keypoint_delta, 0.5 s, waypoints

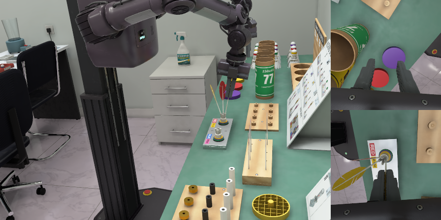R 185 480 1246, -20 98 6, 94 21 -26, 1. L 289 413 1511, 0 100 0, -98 0 -21, 36. Camera 618, -4 38 92, 99 11 0

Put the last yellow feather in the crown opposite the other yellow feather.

R498508500504501499496499501 L500500500
